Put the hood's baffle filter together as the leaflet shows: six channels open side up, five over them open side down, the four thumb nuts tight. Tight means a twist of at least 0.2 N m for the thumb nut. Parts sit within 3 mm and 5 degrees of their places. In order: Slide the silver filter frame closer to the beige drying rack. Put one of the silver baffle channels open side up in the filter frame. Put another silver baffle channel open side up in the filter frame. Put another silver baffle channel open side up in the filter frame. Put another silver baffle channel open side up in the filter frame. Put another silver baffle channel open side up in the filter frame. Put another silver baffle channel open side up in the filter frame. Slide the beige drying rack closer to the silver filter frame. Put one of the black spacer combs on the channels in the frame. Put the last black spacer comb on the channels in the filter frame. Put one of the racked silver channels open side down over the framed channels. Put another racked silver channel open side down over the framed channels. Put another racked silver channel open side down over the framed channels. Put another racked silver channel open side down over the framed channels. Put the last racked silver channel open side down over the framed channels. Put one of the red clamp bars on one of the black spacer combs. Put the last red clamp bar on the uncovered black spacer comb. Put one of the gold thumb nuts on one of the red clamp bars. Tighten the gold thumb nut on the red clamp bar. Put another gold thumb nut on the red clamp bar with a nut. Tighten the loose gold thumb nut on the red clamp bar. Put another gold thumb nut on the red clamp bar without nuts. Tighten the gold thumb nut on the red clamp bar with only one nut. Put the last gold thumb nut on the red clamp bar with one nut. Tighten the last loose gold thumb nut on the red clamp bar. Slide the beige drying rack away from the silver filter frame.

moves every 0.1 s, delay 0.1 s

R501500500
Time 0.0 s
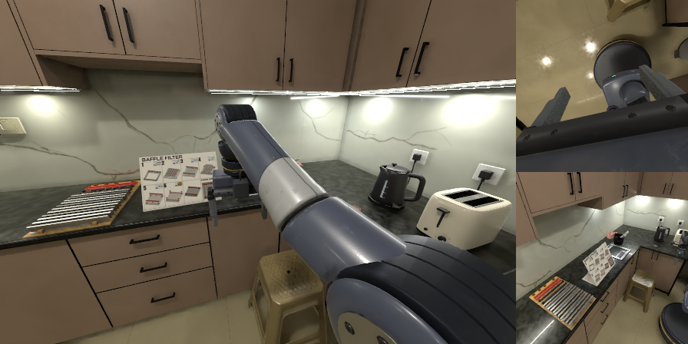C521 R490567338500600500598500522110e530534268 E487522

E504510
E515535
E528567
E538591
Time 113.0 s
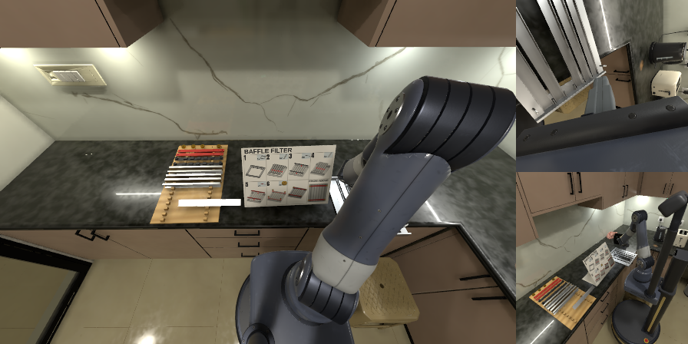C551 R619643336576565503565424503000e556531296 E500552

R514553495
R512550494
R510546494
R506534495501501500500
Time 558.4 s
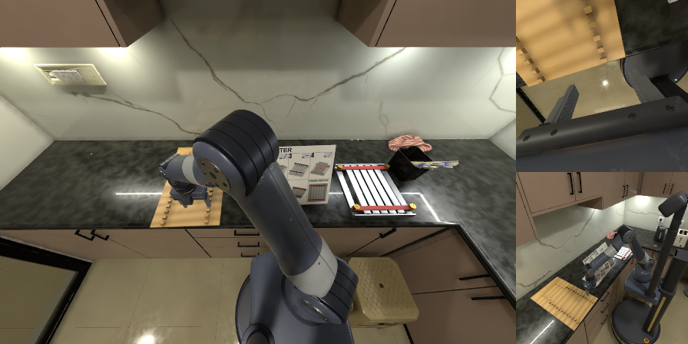C551 R441655331500600500600500503080e494542294 E500552

hold
hold
hold
hold
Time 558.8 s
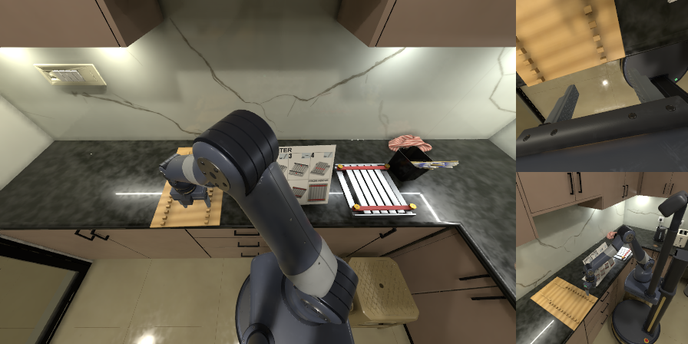C551 R441655331500600500600500502080e494542294 E500552

hold
hold
hold
hold
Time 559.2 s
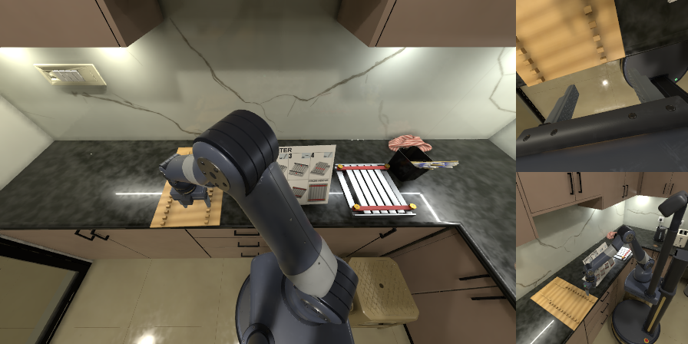C551 R441655331500600500600500502080e494542294 E500552

done
